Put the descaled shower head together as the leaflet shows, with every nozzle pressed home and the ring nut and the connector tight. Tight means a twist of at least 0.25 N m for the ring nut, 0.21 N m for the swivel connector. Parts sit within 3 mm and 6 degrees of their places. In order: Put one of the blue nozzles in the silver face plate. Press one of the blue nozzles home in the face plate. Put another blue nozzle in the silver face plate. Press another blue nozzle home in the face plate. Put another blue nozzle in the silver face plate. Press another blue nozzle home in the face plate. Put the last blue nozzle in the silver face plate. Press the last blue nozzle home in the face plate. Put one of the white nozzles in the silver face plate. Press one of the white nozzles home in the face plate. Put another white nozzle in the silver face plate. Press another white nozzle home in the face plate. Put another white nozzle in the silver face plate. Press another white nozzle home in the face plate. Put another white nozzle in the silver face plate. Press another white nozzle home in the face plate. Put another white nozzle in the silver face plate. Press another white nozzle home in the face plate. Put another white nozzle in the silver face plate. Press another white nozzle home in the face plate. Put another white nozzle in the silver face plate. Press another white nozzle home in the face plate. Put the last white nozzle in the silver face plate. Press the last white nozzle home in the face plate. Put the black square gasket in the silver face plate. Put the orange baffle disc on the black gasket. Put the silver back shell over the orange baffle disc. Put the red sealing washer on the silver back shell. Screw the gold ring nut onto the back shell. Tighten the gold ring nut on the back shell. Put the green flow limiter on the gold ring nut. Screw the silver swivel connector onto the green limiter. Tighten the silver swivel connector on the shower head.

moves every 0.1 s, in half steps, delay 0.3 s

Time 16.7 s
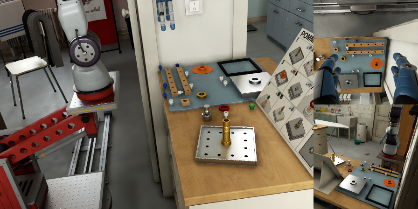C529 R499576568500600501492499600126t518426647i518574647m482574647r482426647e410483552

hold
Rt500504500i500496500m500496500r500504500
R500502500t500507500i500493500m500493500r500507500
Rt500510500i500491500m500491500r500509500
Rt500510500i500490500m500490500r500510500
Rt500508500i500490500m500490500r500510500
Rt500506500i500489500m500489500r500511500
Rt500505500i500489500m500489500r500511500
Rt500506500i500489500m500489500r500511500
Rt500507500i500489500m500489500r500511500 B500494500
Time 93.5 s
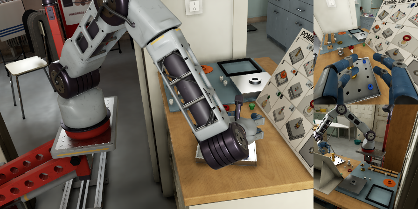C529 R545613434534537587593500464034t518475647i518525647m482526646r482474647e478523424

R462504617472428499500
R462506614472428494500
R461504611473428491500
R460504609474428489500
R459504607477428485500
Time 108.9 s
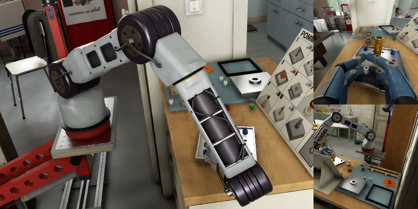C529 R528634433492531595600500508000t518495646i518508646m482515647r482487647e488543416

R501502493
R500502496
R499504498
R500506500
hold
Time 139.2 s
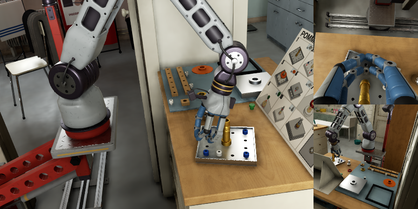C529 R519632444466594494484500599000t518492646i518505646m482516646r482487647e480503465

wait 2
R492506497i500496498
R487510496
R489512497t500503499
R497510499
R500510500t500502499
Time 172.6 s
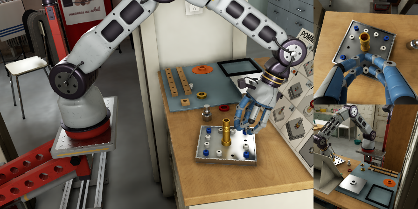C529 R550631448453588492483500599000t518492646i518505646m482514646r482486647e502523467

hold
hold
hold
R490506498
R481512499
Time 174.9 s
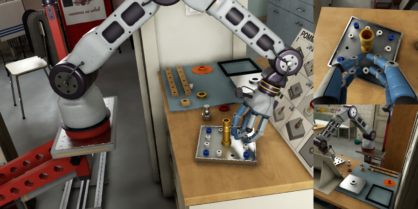C529 R548636447454588492483500599009t518486647i518511646m482515647r482485647e502524466

R501474502
R501482502
hold
R500500500
hold
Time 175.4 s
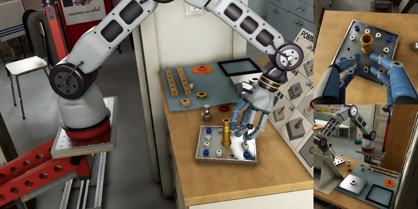C529 R548632447454588492483500599021t518482646i518519646m482519646r482481647e501522467

Rt500501500i500499500m500499500r500502500
R499500498t500504500i500496500m500495500r500505500
R497500499
R497500499502500499500t500504500i500496500m500495500r500505500
R500500500t500504500i500496500m500495500r500505500
Rt500504500i500496500m500495500r500505500
R500502500t500504500i500496500m500495500r500505500
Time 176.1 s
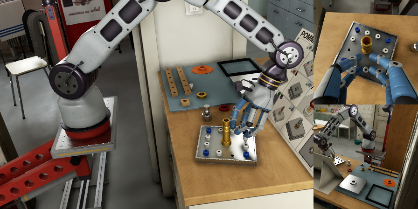C529 R547631447454588492483500599014t518485646i518515646m482515647r482485647e500522467

Rt500504500i500496500m500495500r500505500
R500502500t500504500i500496500m500495500r500505500
R500506500t500504500i500496500m500495500r500504500
R500510500t500504500i500496500
R498514501t500501500i500499500m500497499r500503499
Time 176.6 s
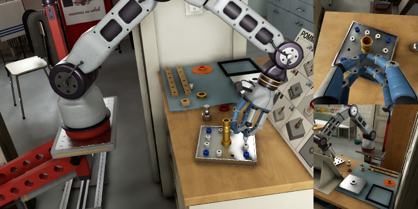C529 R547631447454588492483500599002t518492646i518510646m482508647r482492647e500522467

R498518501t500505498i500493497m500491496r500510496
R497522499t500504498i500494497m500492497r500508497
R496520500
R496520502i500495498
hold
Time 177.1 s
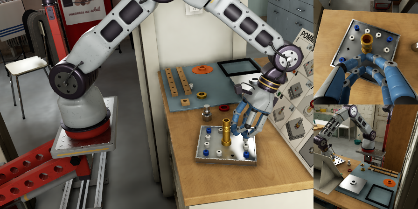C529 R547633447454589492483500599000t518495646i518507646m482506647r482494647e501523466

hold
R498508501t500501499i500497498m500496498r500505498
R500498504t500492500i500506500m500506500r500495500
R511486521t500483500i500515500m500517500r500484500
R523478544t500482500i500517501m500519500r500482500
R524482580500500500500t500488500
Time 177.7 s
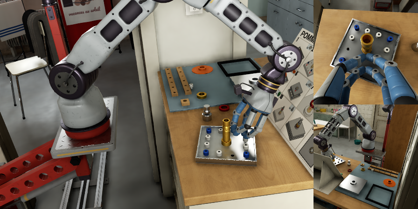C529 R547633447455589492483500599000t518494646i518507646m482506647r482493647e501522466

R513492608501502497500
R488496624500504496500m500502500
R463496625502504495500
R449496623501504493500
R444496622501504493500
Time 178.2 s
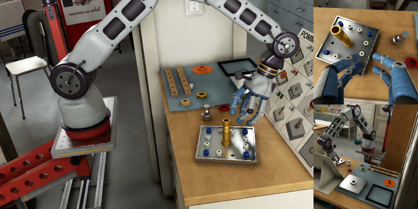C529 R551630463455589493484500599033t518475646i518524647m482525647r482476647e501522475

R441496621503504492500
R441496621503506494500
R441496621503506494500
R441496621502504495500
R441496621502504495500
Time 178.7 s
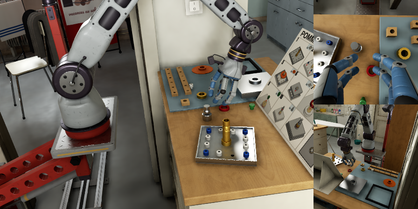C529 R537629499461592495487501599034t518475646i518525647m482525647r482475647e491511491

R445496619502504495500
R449498610
R455500596502502499500
R465506572502502499500
R476510549
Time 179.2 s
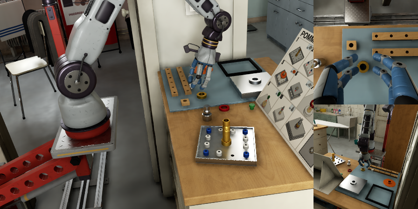C529 R521628531466594496491501600034t518475646i518525647m482525647r482475647e480505506

R488510524
hold
hold
hold
hold
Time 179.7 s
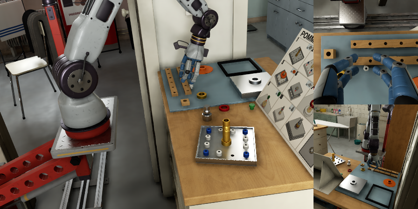C529 R514630546466594497492500600034t518475646i518525647m482525647r482475647e476505514

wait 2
R503516501t500503500i500496500m500496500r500504500
R504530503t500505500i500494500m500495500r500505500
R504530503500498500500m500495500r500505500
R500520500t500504500i500494500m500495500r500505500
R500512500t500504500i500494500m500495500r500505500
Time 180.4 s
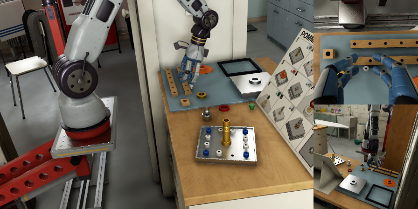C529 R514631546466594497492500600033t518475646i518524647m482524647r482475647e477505515

Rt500504500i500494500m500495500r500505500
Rt500504500i500494500m500495500r500505500
Rt500504500i500494500m500495500r500505500
Rt500504500i500494500m500495500r500505500
Rt500504500i500494499m500500499r500500499
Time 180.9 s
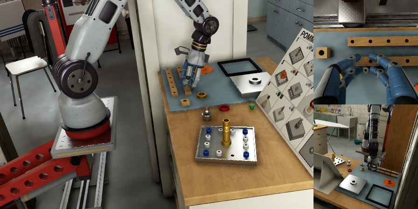C529 R515636546466594497491500600016t518483646i518515647m482516647r482483647e480508516

Rt500504500i500494499m500500499r500500499
Rt500504500
Rt500504500
R501496497t500505500i500499500
R501478481t500505500
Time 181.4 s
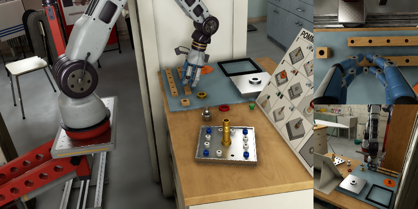C529 R515636546466594497491500600002t518489646i518506646m482515647r482485647e480508516

R501458459500498500500t500502498i500495498m500495498r500505498
R502456422500490500500t500502498i500494497m500494498r500506498
R504464390500480500500t500503498i500492497m500493498r500507498
R505470371500470500500
R505474367498462501500
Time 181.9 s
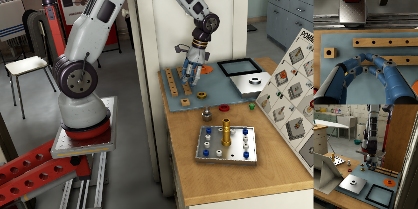C529 R515631542466594497491500600000t518493647i518506647m482515646r482485646e477505513

R504478365498458501500
R506478364498454501500
R507478366498450501500
R507480366498448501500
R507478366497448499500i500495497
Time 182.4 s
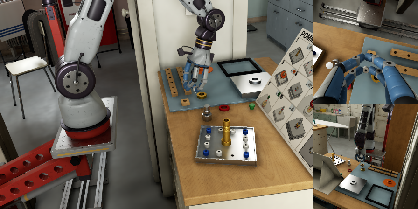C529 R516623508468594488464499593000t518492647i518504647m482514646r482486646e472498498

R509478365497448499500i500495497
R514478366498448501500i500495498
R521478367498450501500t500503498
R535478372497452499500i500495498
R551482377497454499500
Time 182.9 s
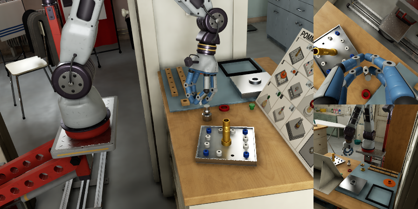C529 R519617472477594476426500567000t518492647i518504646m482514646r482486646e465493485

R565502387497458499500t500503499
R571528402499464498500
R554562434500474500500
R530586466498484501500i500496498
R514584488497492499500
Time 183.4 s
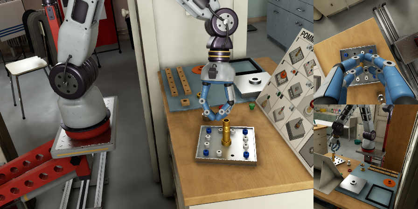C529 R530613439490594468405500531000t518492646i518504646m482514646r482486646e465494474

R505564497
R503534501
R501512502
hold
hold
